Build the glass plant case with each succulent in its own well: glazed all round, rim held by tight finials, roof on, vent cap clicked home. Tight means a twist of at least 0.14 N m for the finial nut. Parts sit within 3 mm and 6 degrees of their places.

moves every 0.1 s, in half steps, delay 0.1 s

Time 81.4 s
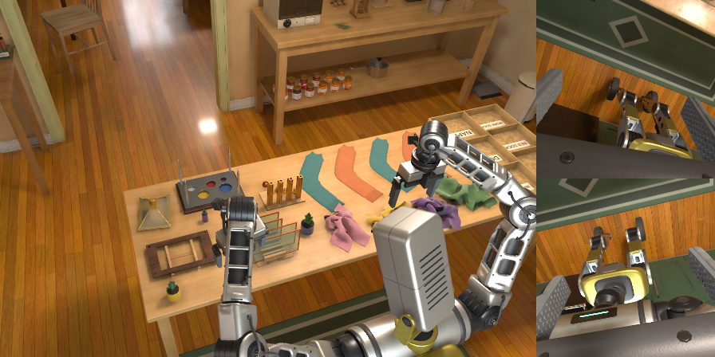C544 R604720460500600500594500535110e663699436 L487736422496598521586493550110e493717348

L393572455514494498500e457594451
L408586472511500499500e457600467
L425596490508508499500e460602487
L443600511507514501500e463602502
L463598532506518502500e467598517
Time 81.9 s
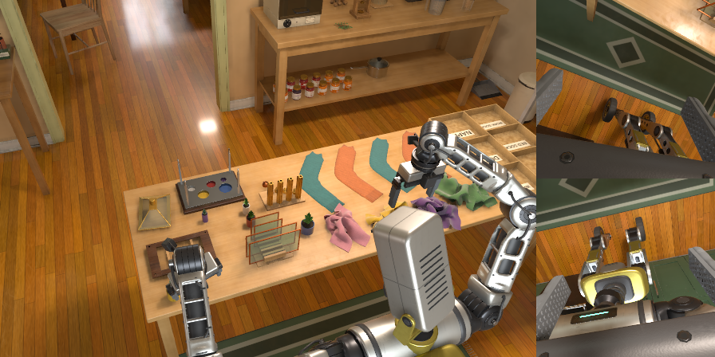C544 R604720460500600500594500535110e663699436 L460755412497594533585485550110e481743336

L480590548504522505500e469590534
L495578562504524508500e473574548
L508564572504526511500e478566554
R500500500 L519550573503528512500e480554558
L523536571503526512500e486538557
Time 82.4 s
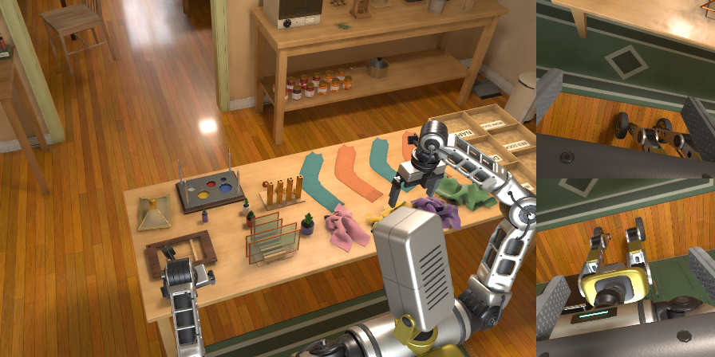C544 R604720460500600500594500535110e663699436 L456778426500592538594487531110e474765346

L524524564503524512500e491526551
L524516554503520512500e494520544
L520510543503514510500e497512530
L514504528502510507500
L507502513
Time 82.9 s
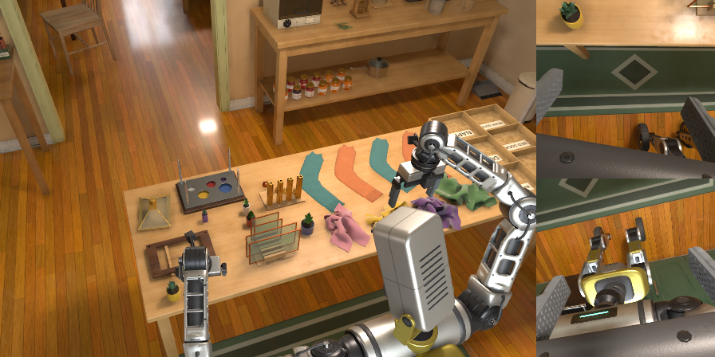C544 R604720460500600500594500535110e663699436 L462784442498592540599497511110e471772359

hold
hold
hold
E506506
E525525
E547547
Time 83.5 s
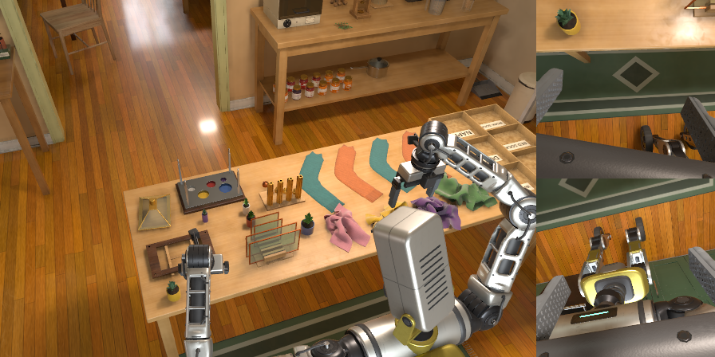C544 R604720460500600500594500535110e663699436 L463784443498591541600499509110e471772360

E557557
E546545
hold
hold
hold
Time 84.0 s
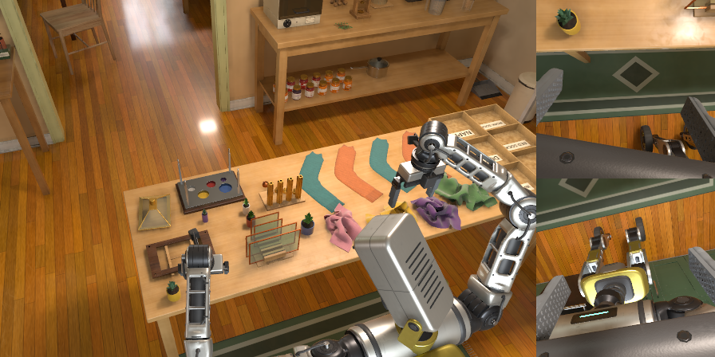C544 R604720460500600500594500535110e663699436 L462784443498591541600499509110e471772360

hold
hold
hold
R516518513500510503500 L492514481497500500460
R532536531498522504500e545520521 L486530457497498500460
R553556547498532507500e566536532 L479544432494494499460
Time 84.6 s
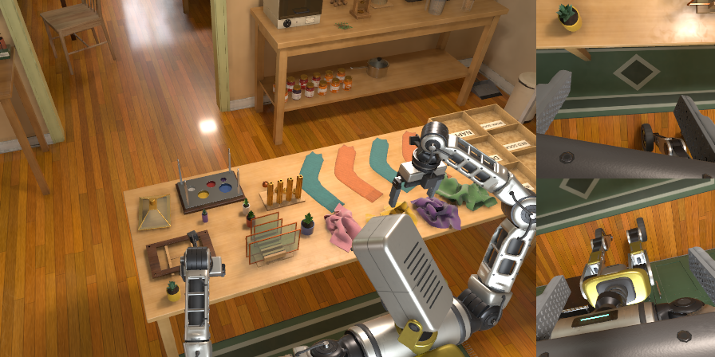C544 R606722462499600500595501530110e664700436 L461787440498592540600498510081e471772358

R563568557497538510500e580550536 L475554417493492501473
R568576563499544511500e582558532 L474562409492492499500
R568576566500544510500e578564530 L473562404492492499500
R568576566500544510500e574568526 L470564404492492499500
R568574566500544510500e568568518 L470564407492492499500
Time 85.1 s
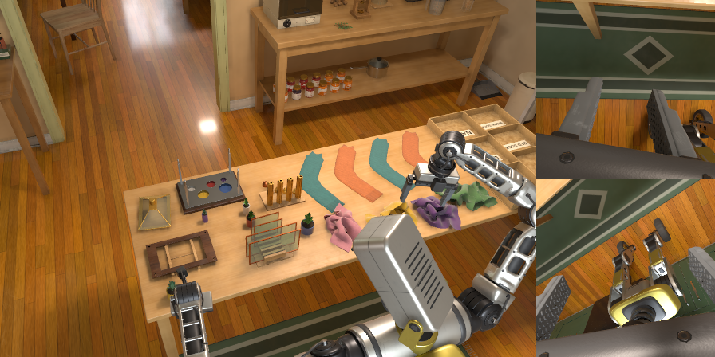C544 R623741478490600500599510494110e684713445 L455802418495594533599499517043e480752333

R568576566502544509500e562572514 L471564406492492499500
R569576568503544508500 L471564406492492499500
R569574568505544509500e552576505 L471564406492492499500
R569574568505544509500e548574500 L471564406489492499500
R571576567505544509500 L472562407489492499500
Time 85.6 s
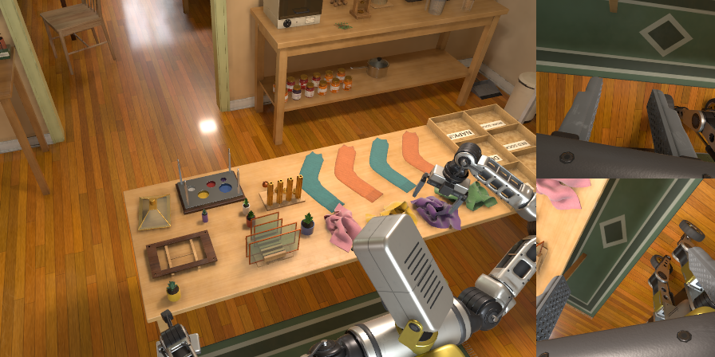C544 R641761496483598508587519455110e700732448 L447819393494596526597499524043e489744323

R571576567506544508500 L475558413492494499500
R569574568508544507500 L478548431494494499500
R566570565508542507500 L484534451494496499500
R555558553507534505500 L492518473
R540542537505524503500
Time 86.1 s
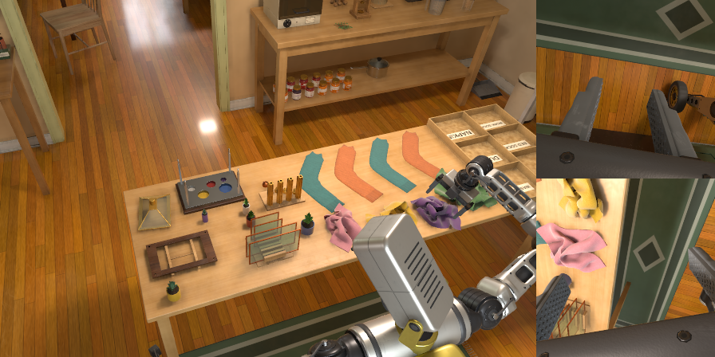C544 R659781513481596520562528426110e709748446 L442832374494598519596500529043e491743321

R521520519503512500500
hold
hold
hold
hold
hold
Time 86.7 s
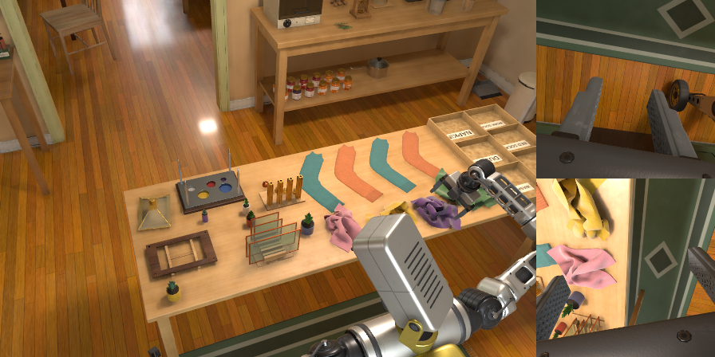C544 R663785517482596523555529422110e711751445 L442832374494598519596500529043e491743321

B502500501
B510500503
B521500506
B533500509
B542501513
B551501516
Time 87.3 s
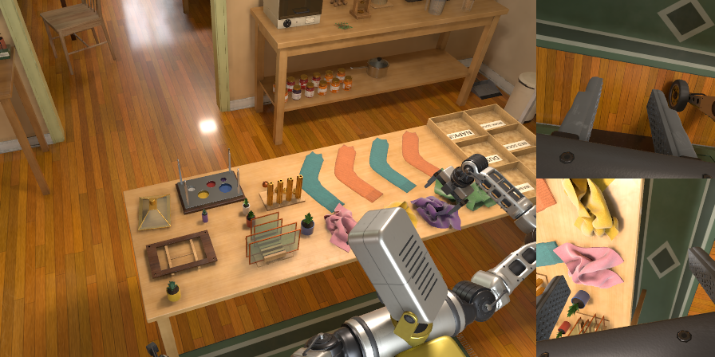C544 R658784525482596523557530423110e707751454 L439832378494598519595500530043e489743326

B558501517
B563501519
B567501520
R498500501 L499500498500498500500 B568501521
B568501520
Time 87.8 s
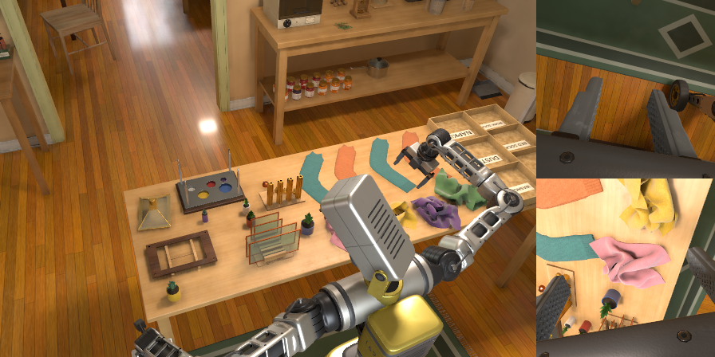C544 R636784557480596522562529427110e689751490 L427832397493598518593500536043e481743348

B566501520
B562501519
R501500497 L501502502 B556501517
B549501515
B540501512
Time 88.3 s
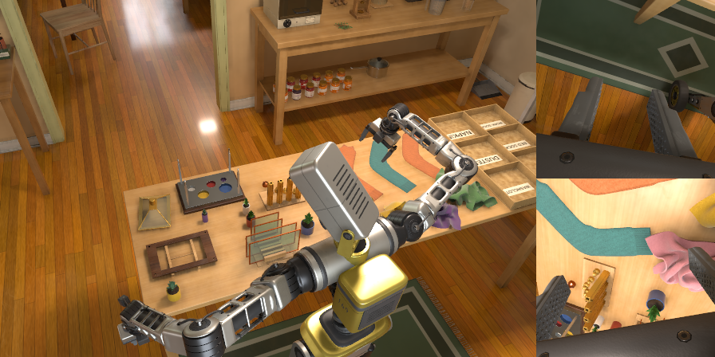C544 R610785591479596520567529432110e668751528 L413832416491598518590500544043e470743371

B530500509
L501498497 B519500506
B509500502
B502500496
B499500486
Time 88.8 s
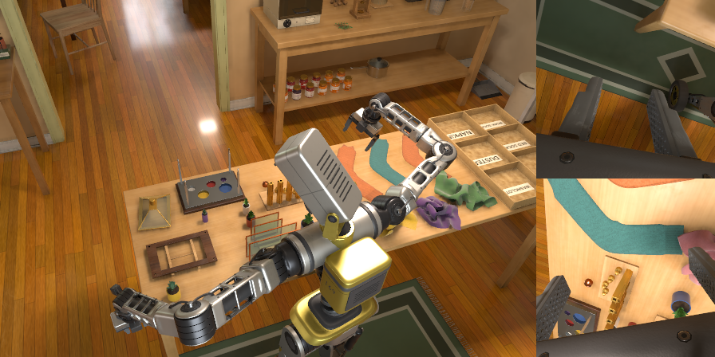C544 R598785604478596519569529434110e658751543 L407832424491598517589500546043e465743380

B499500475
R503500501 L499500503 B500500464
R503500501500502500500 L499500503500502500500 B501500455
B501500446
L501500502 B501500438
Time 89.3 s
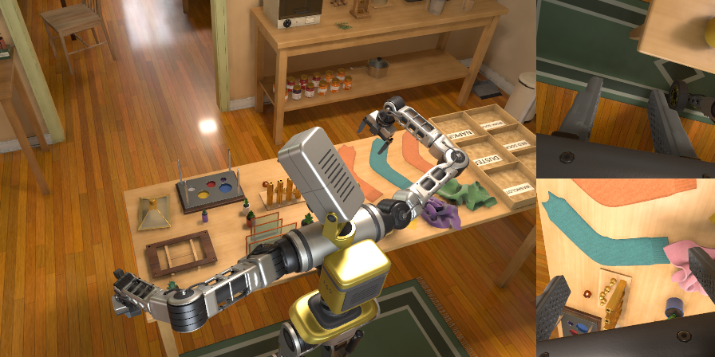C544 R614784599480596522561529427110e667751532 L405832440493598518593500536043e458743390

B500500431
R503500500 B500500426
L500500500 B500500422
B500500420
B500500419
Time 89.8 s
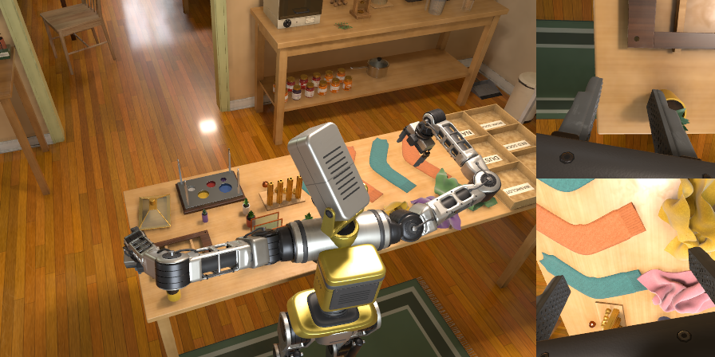C544 R650784582487596526540529413110e684751503 L407832481498598520599500511043e446743420

L500500500 B500500419
B500500421
B500500425
B500500430
B500500436
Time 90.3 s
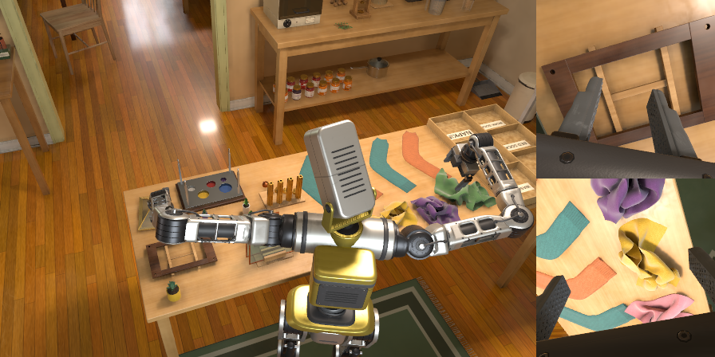C544 R684784551495596529513529405110e693751466 L422832526504598519598500482043e441743456

B500500443
B500500452
R498500501 L498500499 B500500462
B500500473
L499500498 B500500483
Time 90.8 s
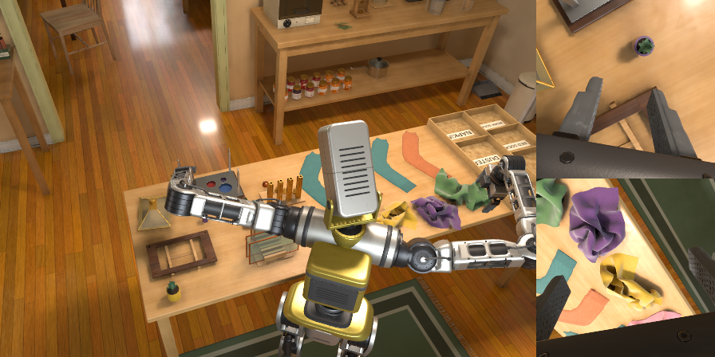C544 R700784527500596529495529405110e693751440 L438832551507598518593500464043e444743480

R499500504 L498500498
hold
hold
hold
hold
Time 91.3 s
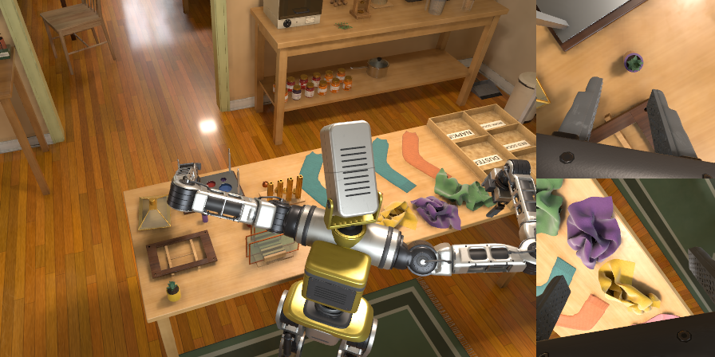C544 R703784522502596529492529405110e693751437 L441832556508598518592500460043e445743483

L507522504500502500500
L513546509
L514556509500504500500
L513548509
L507528504
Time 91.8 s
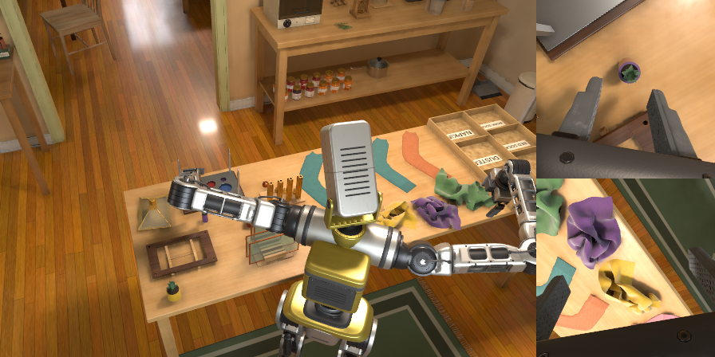C544 R703784522502596529492529405110e693751437 L444841557508598518591500458043e444746487

hold
L500500500
hold
L502502502
L504516503
L505532505
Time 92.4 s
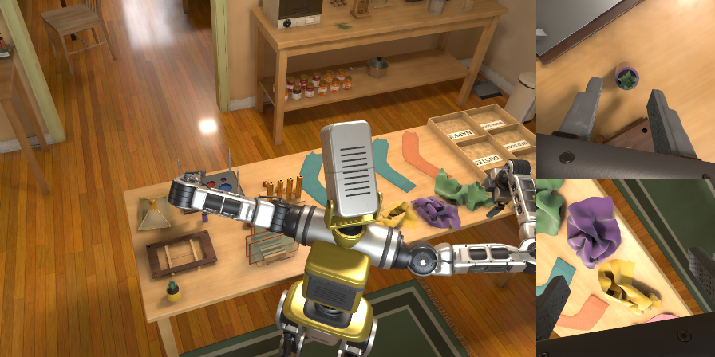C544 R703784522502596529492529405110e693751437 L445844558508598518591500458043e444748489

L505542507
L504544509
L505538507
L503528505
L502514502
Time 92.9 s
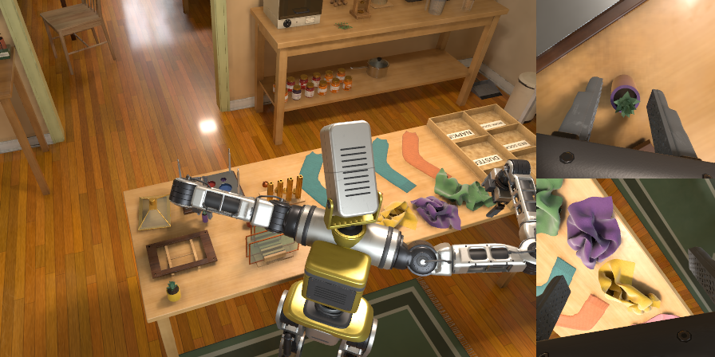C544 R703784522502596529492529405110e693751437 L446854560508598518591500458043e444752495

hold
L500500500
hold
L500500500500500500460
L500500500500500500460
L500500500500500500462
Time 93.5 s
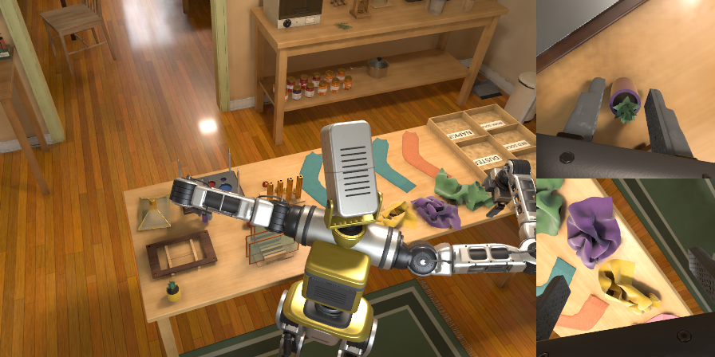C544 R703784522502596529492529405110e693751437 L446855560508598518591500458024e444753496

hold
L500496502
L502478509
L506458522
L513446548
L520442573
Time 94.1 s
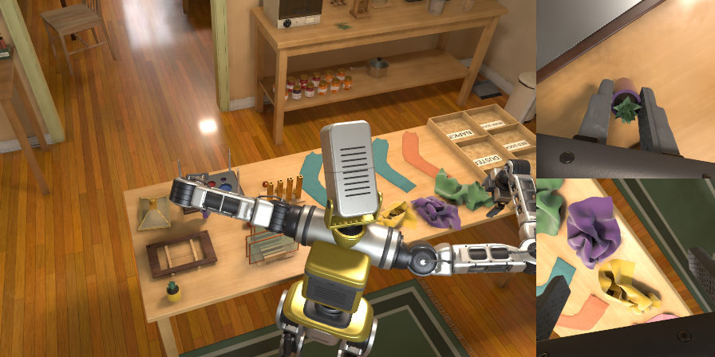C544 R703784522502596529492529405110e693751437 L447849563508598518591500458024e444752495

L526448591
L529460600
L530476604500502500500
L529488608
L529494610
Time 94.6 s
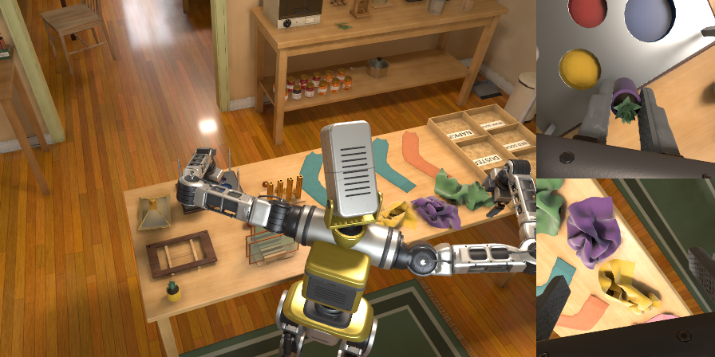C544 R703784522502596529492529405110e693751437 L454839588509598517590499457024e445762507

L529498608
L528506602
L525516589
L515530556
L505540524
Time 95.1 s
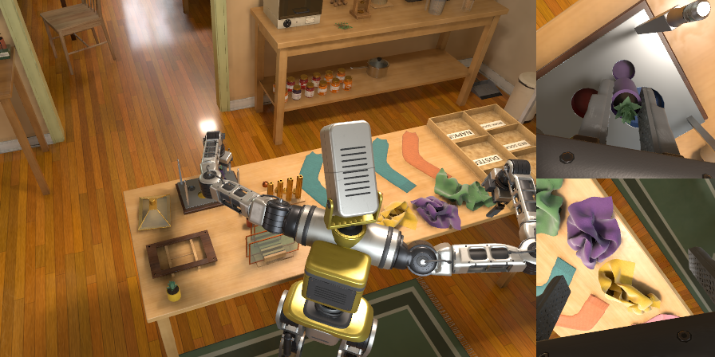C544 R703784522502596529492529405110e693751437 L461840614509598517590499457024e460779531

L497528504
L498510500
hold
hold
L500502500
L500508498
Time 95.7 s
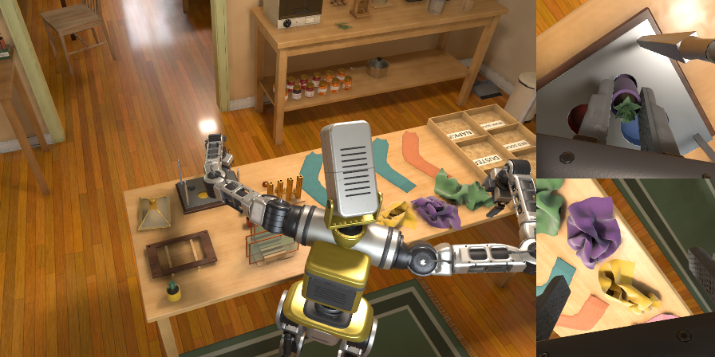C544 R703784522502596529492529405110e693751437 L461845615509598518590500457024e464782534

L502512498
L502512500
L502510500502500500500
L500510500e498496502
L500510500
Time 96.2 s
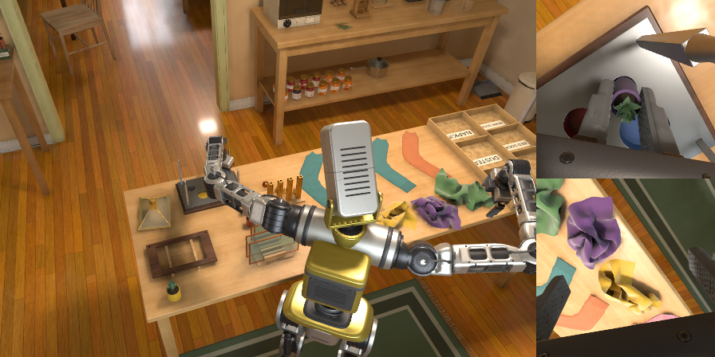C544 R703784522502596529492529405110e693751437 L462848615508598518590500457024e464783534

L500510500
L500512498
L500512500
L500512500
hold
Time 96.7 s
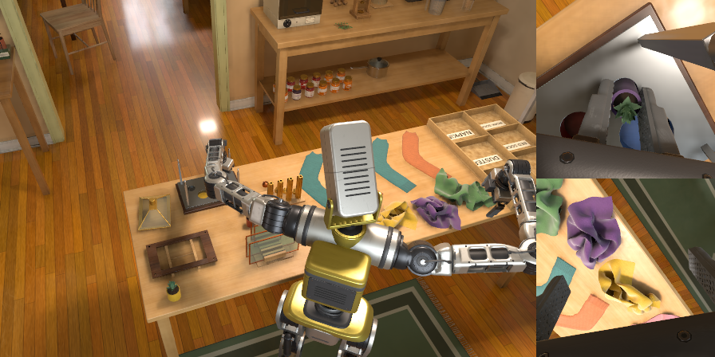C544 R703784522502596529492529405110e693751437 L462851615508598519590500457024e464783534

hold
hold
L500504500500500502527
hold
hold
hold
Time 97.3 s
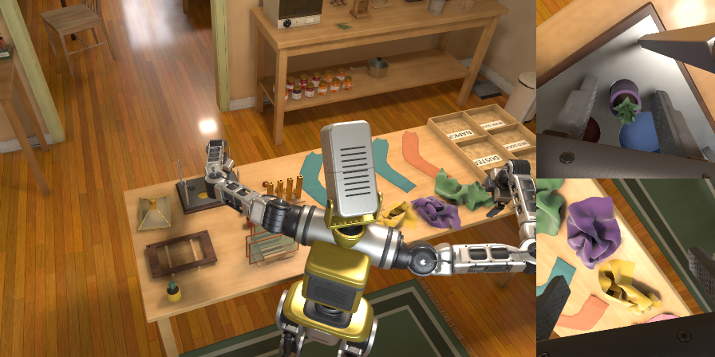C544 R703784522502596529492529405110e693751437 L462852615508598519590501457051e464783534

L500488500
L500464500
L500436498
L504416491
L510404480
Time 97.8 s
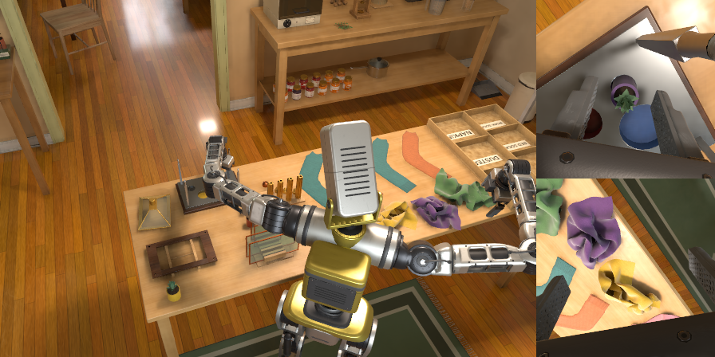C544 R703784522502596529491529405110e693751437 L462847615508598519590501457051e462780533

L517398467498500500500
L523394456
L528394451
L534406442
L542430425
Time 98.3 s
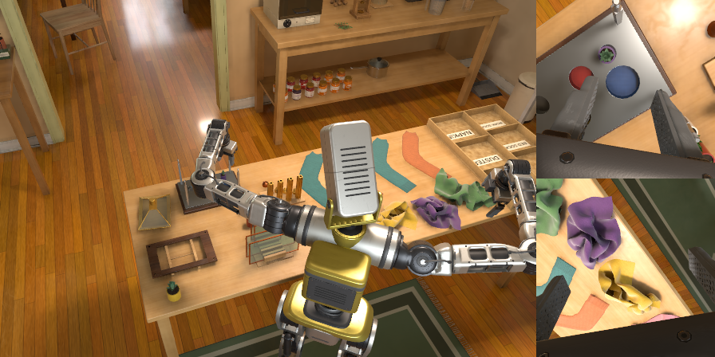C544 R703784522502596529492529405110e693751437 L466820607507598519590501457051e454771524

L549462410
L554502403498500498500
L551542408
L542578425
L534598442e490490469
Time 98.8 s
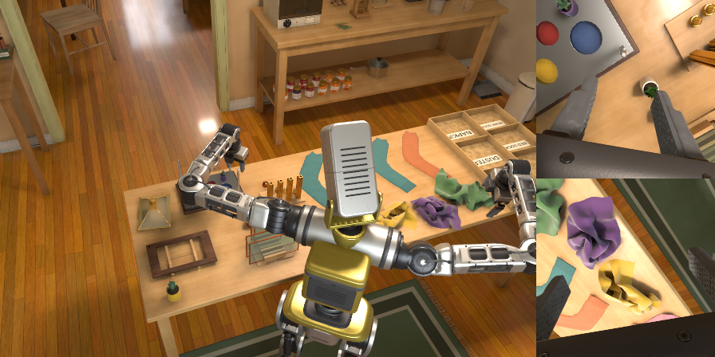C544 R703784522502596529492529405110e693751437 L478810586507598519590502457051e445762508

L528606451
L523594458
L517574465
L513546478
L506522489
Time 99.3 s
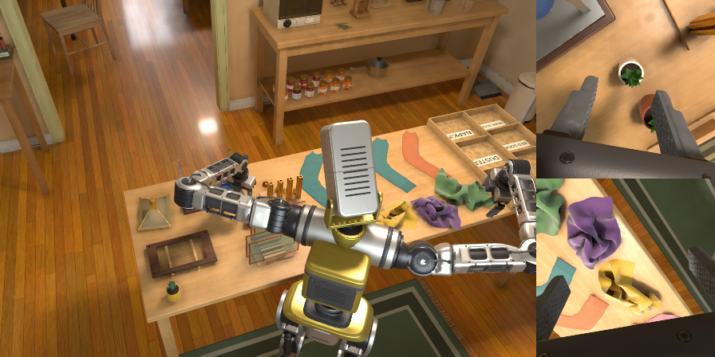C544 R703784522502596529492529405110e693751437 L486834572508598518590501457051e444761503

L500506498500498500500
L500500500
hold
hold
L501522504
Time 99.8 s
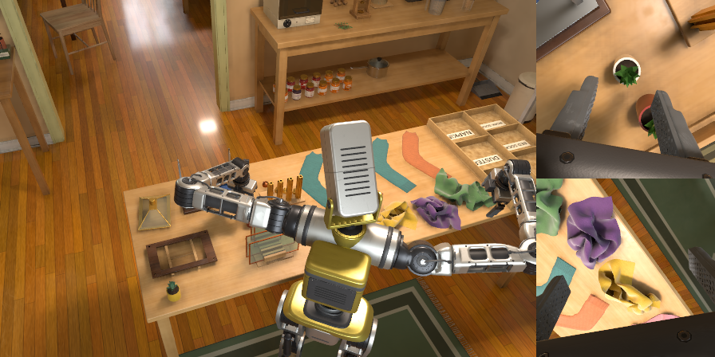C544 R703784522502596529492529405110e693751437 L487838570508598518591500458051e444761503

L504546509
L508562512
L508562512
L506552509
L505538507
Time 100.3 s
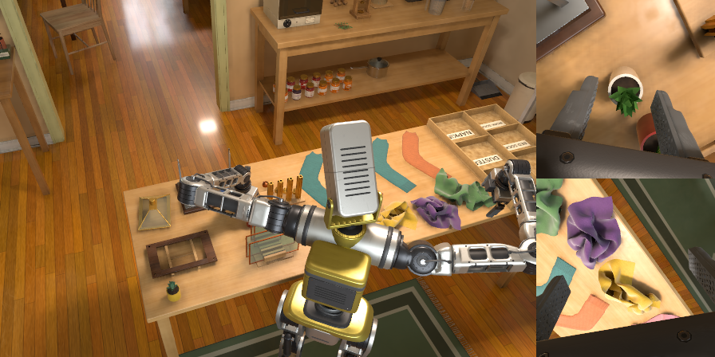C544 R703784522502596529491529405110e693751437 L488851572508598518591500458051e446765509

L502522502
hold
hold
hold
L500500500500500500460
L500500500500500500460
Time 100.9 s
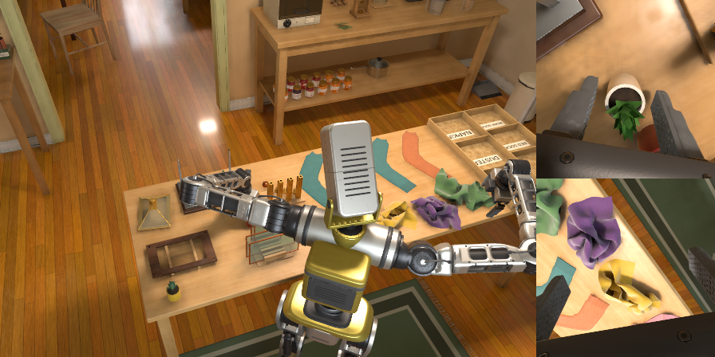C544 R703784522502596529492529405110e693751437 L489855573508598518591500458051e447767511

L500500500500500500467
hold
L495488503500498500500
L484466509500494500500
L457446520500486500500
